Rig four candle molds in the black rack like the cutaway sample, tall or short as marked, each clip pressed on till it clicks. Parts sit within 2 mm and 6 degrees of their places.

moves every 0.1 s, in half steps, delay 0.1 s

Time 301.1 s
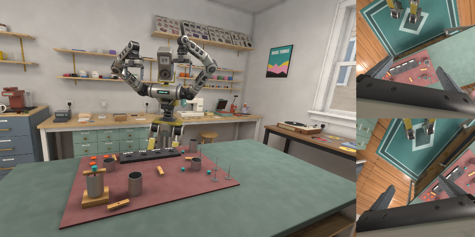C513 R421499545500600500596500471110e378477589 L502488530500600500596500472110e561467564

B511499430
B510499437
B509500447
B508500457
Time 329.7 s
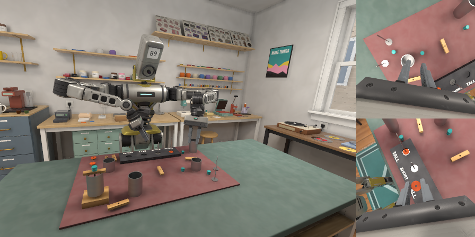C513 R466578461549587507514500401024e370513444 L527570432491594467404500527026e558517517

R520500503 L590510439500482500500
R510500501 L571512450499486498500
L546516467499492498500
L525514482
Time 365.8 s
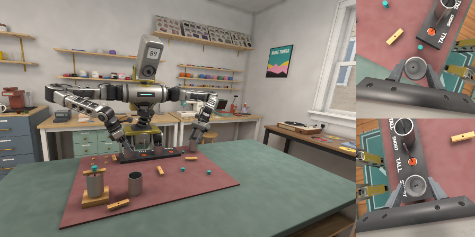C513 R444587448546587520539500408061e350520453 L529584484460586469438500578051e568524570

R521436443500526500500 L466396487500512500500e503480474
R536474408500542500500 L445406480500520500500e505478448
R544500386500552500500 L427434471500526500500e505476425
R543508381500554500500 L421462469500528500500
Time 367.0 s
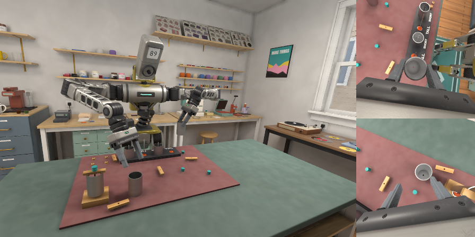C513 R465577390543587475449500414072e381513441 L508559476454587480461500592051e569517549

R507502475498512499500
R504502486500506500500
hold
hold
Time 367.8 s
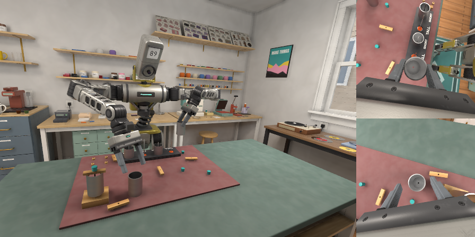C513 R467577383540587470440500420072e387514440 L506559475454586480461500592051e569517548

R500500500 L448508478
L463506484
L479502492
L493504496
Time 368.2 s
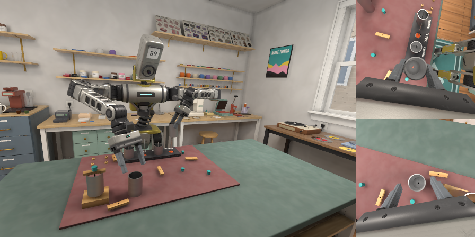C513 R467578383540587470440500420072e387514440 L496561471454587481461500592051e567516538

L498512499
L500520500
R501504498 L500526500
R503516497 L500542500e500508500
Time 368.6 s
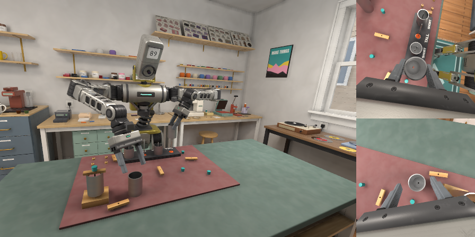C513 R467578383540586470440500420072e387514440 L495564470454587480461500592051e567518537

R505530495 L500556500
R508540494499500502500 L500560500
R508540494 L500560500
R505534497 L502556501
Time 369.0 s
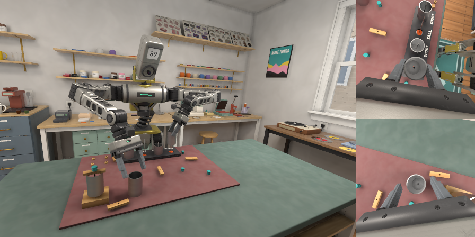C513 R468584382540587470440500420072e391519440 L495575471454587480461500592051e567522536

R501522498 L502546501
R501512498 L500530500
R501506498 L500518500
hold
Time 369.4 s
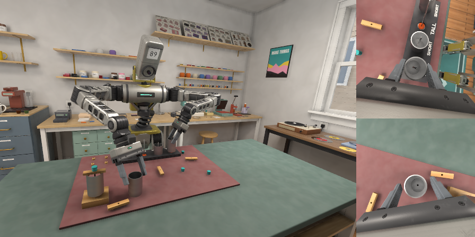C513 R469588382539587470440500420072e391521440 L495584470454586480461500592051e566525536

hold
R500500500500500500473
hold
hold
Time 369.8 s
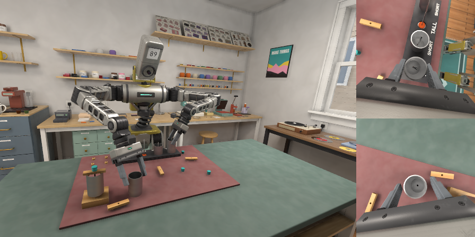C513 R469589382539587470440500420063e391521440 L495585470454586480461500592051e566525536

hold
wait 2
R500500500500500500504 L500500500500500500514
L500500500500500500509
hold
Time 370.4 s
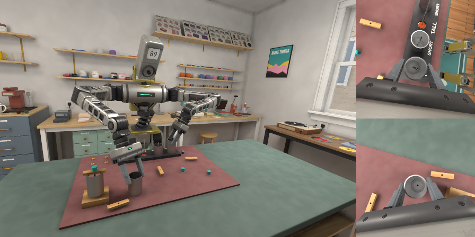C513 R469589382539587470440500420052e391521440 L495585470454586480461500592066e566525536

hold
R500490500 L500490500
R499470502 L500472500
R499436504501498498500 L504446499
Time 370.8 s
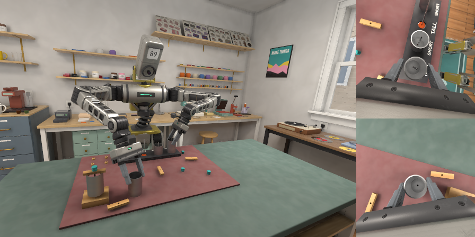C513 R469588382539587470440500420052e391521440 L495584470454586480461500592060e566525536

R497406510500496500500 L510420494500502500500
R495394528500484500500e467446508 L531440485500508500490
R488400555500468500500e449448512 L562496469500516500500
R481422582500452500500 L583544460500520500492
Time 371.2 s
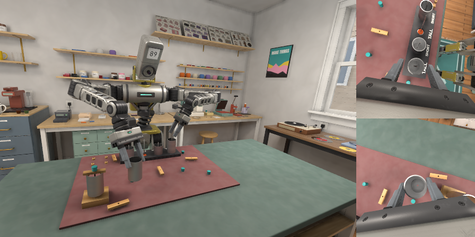C513 R468571385541587472444500417052e387512441 L498571469454587481463500593050e567520537

R475450605500440500500 L588562457500520500500
R471476620502432501500 L583560460500520500493
R467492628502428501500 L576554464501518498500
R466500630502426501500 L560542470499514498500
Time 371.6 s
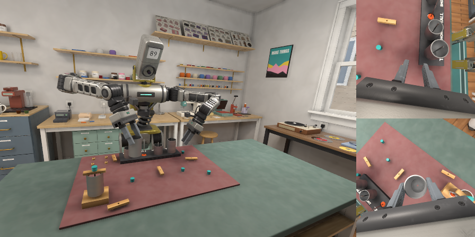C513 R462559409549587493487499401052e369509445 L518583459451586489478500598035e565527533

R464502629502426501500 L540528480498508499500
R463502625502428501500e468510512 L524516488498504499497
R465504617502432501500e472506511 L512508493501502498500
R471502594502446501500e481506508 L505504497501502498500
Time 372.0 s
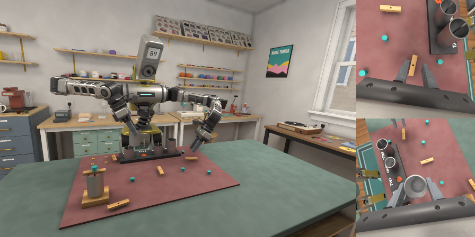C513 R456559432547587516533499406052e362511447 L526588456450586492484500599032e564529531

R481502565502462501500e491504504
R488502538502476501500
R494502521500488500500
R497500512500494500500
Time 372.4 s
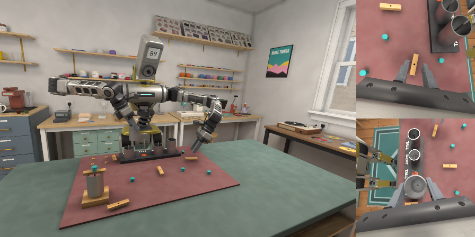C513 R451559447540587529559499420052e359512448 L526589455451587492485500599032e564529530

R499500504
hold
hold
hold
